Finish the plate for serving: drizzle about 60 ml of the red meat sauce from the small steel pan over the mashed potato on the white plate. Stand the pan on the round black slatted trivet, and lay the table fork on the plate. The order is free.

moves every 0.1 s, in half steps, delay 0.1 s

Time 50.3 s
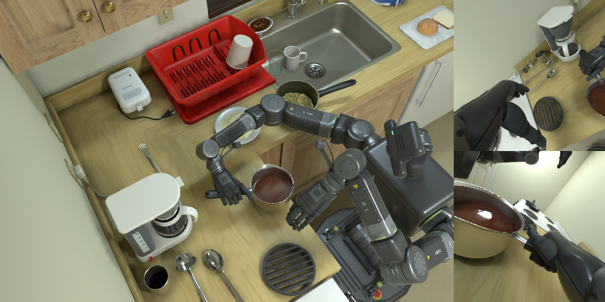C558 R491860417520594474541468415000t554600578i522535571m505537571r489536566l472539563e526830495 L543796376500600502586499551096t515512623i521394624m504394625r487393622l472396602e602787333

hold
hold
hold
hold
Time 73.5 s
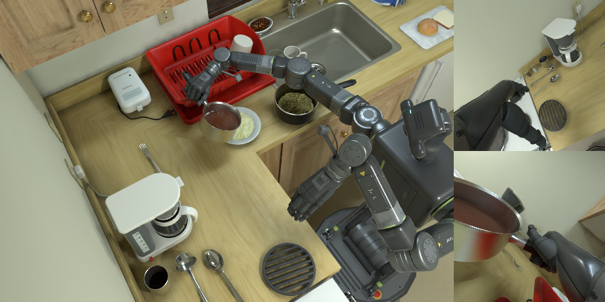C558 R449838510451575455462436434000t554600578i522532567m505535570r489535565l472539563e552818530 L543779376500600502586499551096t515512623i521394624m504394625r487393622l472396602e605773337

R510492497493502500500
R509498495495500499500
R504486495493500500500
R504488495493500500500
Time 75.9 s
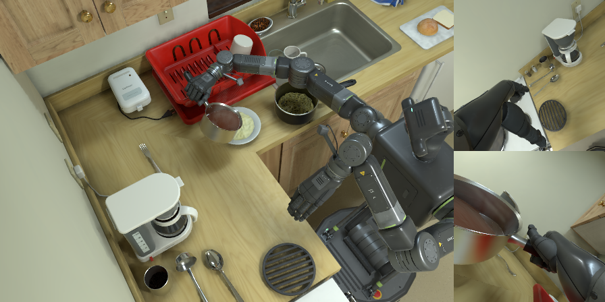C558 R449836508443568453467429438000t554600578i522531566m505535569r489535565l472539563e555820532 L543778376500600502586499551096t515512623i521394624m504394625r487393622l472396602e605772336

hold
hold
hold
hold
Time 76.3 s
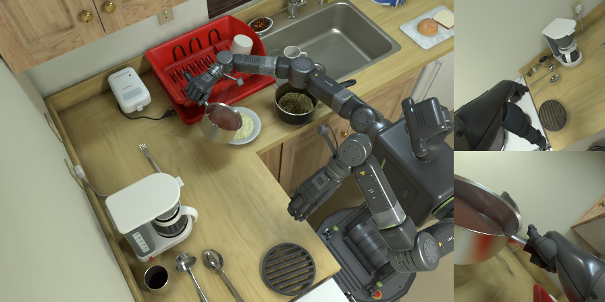C558 R449836508443568453467429438000t554600578i522531566m505535569r489535565l472539563e555820532 L543778376500600502586499551096t515512623i521394624m504394625r487393622l472396602e605772336

hold
hold
hold
hold
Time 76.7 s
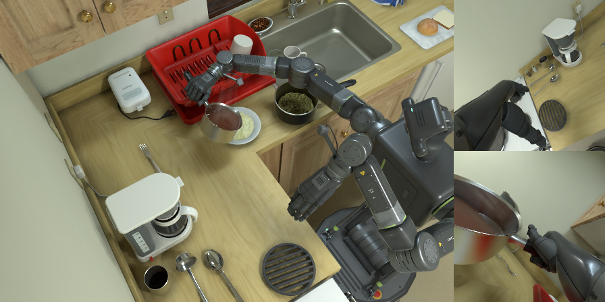C558 R449836508443568453467429438000t554600578i522531566m505535569r489535565l472539563e555820532 L543778376500600502586499551096t515512623i521394624m504394625r487393622l472396602e605772336

hold
hold
hold
hold
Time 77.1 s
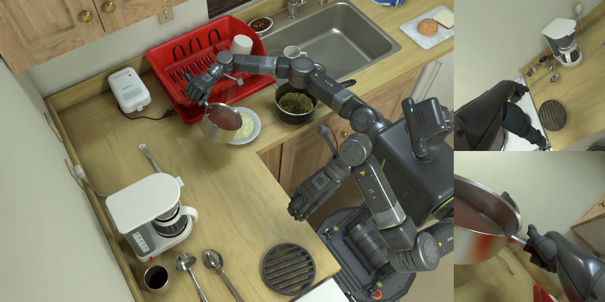C558 R449836508443568453467429438000t554600578i522531566m505535569r489535565l472539563e555820532 L543778376500600502586499551096t515512623i521394624m504394625r487393622l472396602e605772336

hold
hold
hold
hold
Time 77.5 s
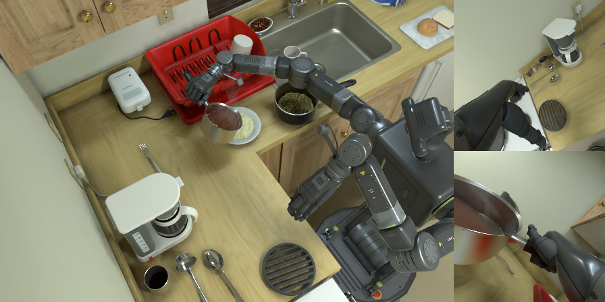C558 R449836508443568453467429438000t554600578i522531566m505535569r489535565l472539563e555820532 L543778376500600502586499551096t515512623i521394624m504394625r487393622l472396602e605772336

hold
hold
hold
hold
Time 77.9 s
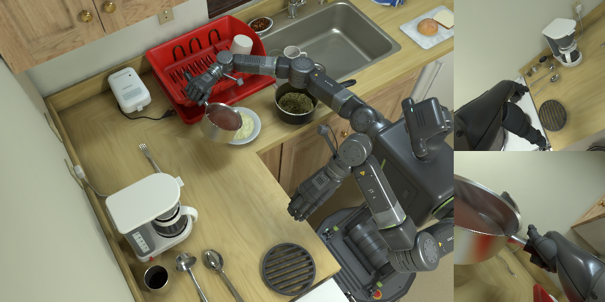C558 R449836508443568453467429438000t554600578i522531566m505535569r489535565l472539563e555820532 L543778376500600502586499551096t515512623i521394624m504394625r487393622l472396602e605772336

hold
hold
hold
hold
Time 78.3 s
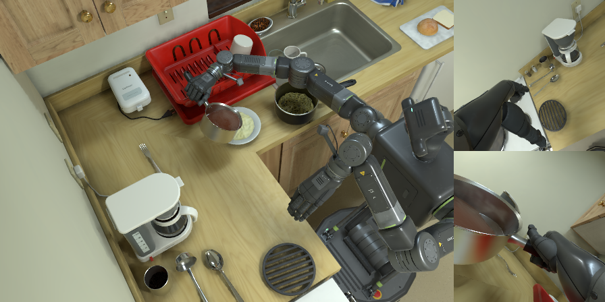C558 R449836508443568453467429438000t554600578i522531566m505535569r489535565l472539563e555820532 L543778376500600502586499551096t515512623i521394624m504394625r487393622l472396602e605772336

hold
hold
hold
hold
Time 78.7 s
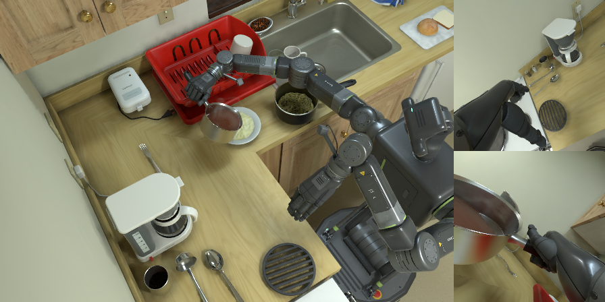C558 R449836508443568453467429438000t554600578i522531566m505535569r489535565l472539563e555820532 L543778376500600502586499551096t515512623i521394624m504394625r487393622l472396602e605772336

hold
hold
hold
hold
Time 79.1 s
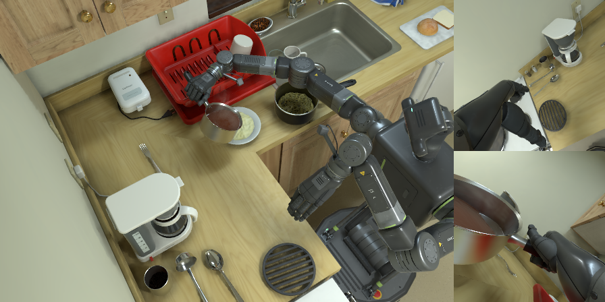C558 R449836508443568453467429438000t554600578i522531566m505535569r489535565l472539563e555820532 L543778376500600502586499551096t515512623i521394624m504394625r487393622l472396602e605772336

hold
hold
hold
hold
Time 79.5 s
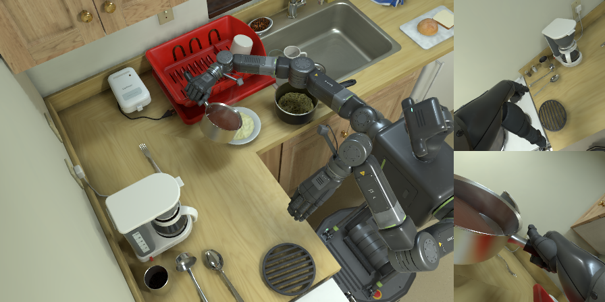C558 R449836508443568453467429438000t554600578i522531566m505535569r489535565l472539563e555820532 L543778376500600502586499551096t515512623i521394624m504394625r487393622l472396602e605772336

hold
R507492500495500496500
R507490500
R507490500495500496500e499516494
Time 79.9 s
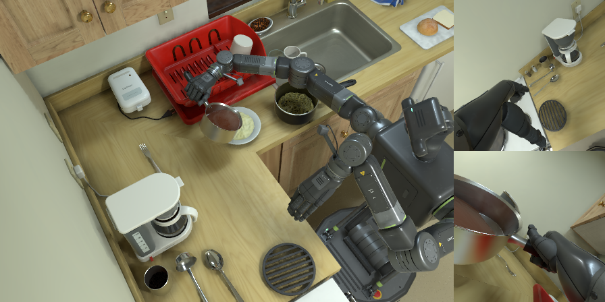C558 R449836508443567453467429438000t554600578i522531566m505535569r489535565l472539563e555821532 L543778376500600502586499551096t515512623i521394624m504394625r487393622l472396602e605772336

R506490499495500496500r500501496
R506492499495500496500
R504488500495500499500
R505488501
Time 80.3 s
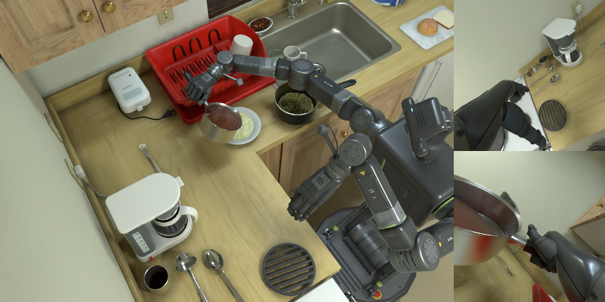C558 R449836508442567452468428438000t554600578i522531566m505535569r489535564l472539563e555823531 L543778376500600502586499551096t515512623i521394624m504394625r487393622l472396602e605772336

R506490499494500497500
R506488499494500497500e496512493
Re496514493
hold
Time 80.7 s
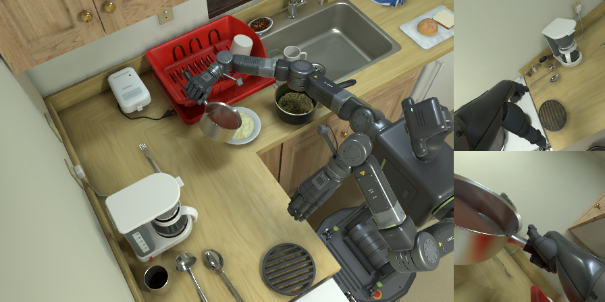C558 R448835509441564451470426439000t554600578i522531566m505535568r489535564l472539563e554825531 L543778376500600502586499551096t515512623i521394624m504394625r487393622l472396602e605772336

hold
hold
hold
hold
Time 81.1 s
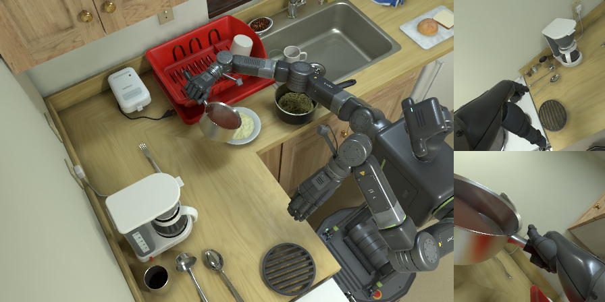C558 R448835509441564451470426439000t554599578i522531566m505535568r489535564l472539563e554825531 L543778376500600502586499551096t515512623i521394624m504394625r487393622l472396602e605772336

hold
hold
hold
hold
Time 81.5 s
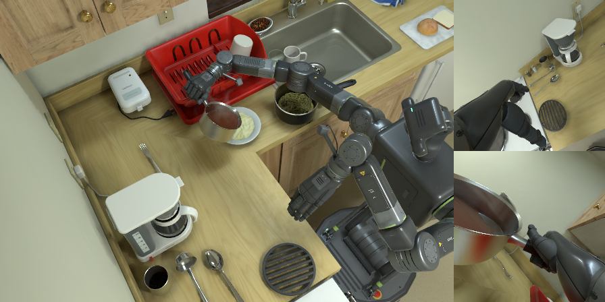C558 R448835509441564451470426439000t554599578i522531566m505535568r489535564l472539563e554825531 L543778376500600501586499551096t515512623i521394624m504394625r487393622l472396602e605772336

hold
hold
hold
hold
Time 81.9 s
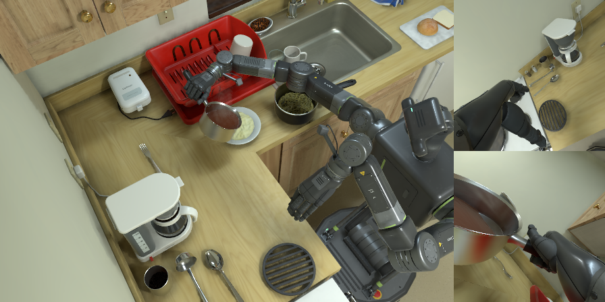C558 R448835509441564451470426439000t554599578i522531566m505535568r489535564l472539563e554825531 L543778376500600502586499551096t515512623i521394624m504394625r487393622l472396602e605772336

hold
hold
hold
hold
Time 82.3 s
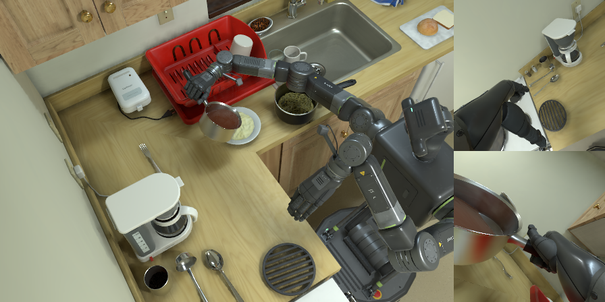C558 R448835509441564451470426439000t554599578i522531566m505535568r489535564l472539563e554825531 L543778376500600502586499551096t515512623i521394624m504394625r487393622l472396602e605772336

hold
hold
hold
hold
